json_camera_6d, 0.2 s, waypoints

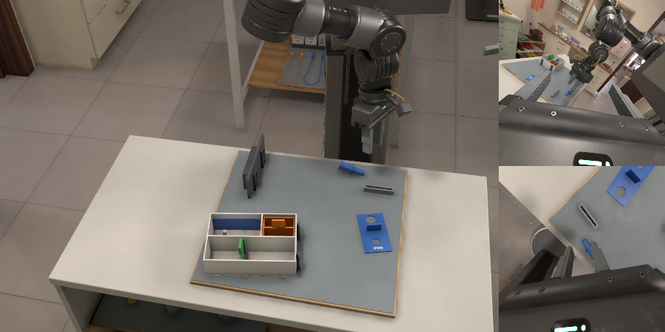R 282 -51 1405, 9 79 61, -66 50 -56, 32. L 520 -194 1273, -98 18 0, -16 -85 50, 110. Camera 1918, -6 -72 -69
{"right": {"position": [0.282, -0.051, 1.405], "rotation": [0.748, 0.351, -0.563, -0.658, 0.502, -0.561], "gripper": 0.032}, "left": {"position": [0.520, -0.194, 1.273], "rotation": [-0.089, -0.494, -0.865, -0.162, -0.850, 0.502], "gripper": 0.110}}

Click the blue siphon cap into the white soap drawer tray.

{"right": {"position": [0.271, -0.053, 1.405], "rotation": [0.844, 0.445, -0.299, -0.526, 0.574, -0.628], "gripper": 0.032}, "left": {"position": [0.521, -0.195, 1.273], "rotation": [-0.088, -0.495, -0.865, -0.163, -0.849, 0.503], "gripper": 0.110}}
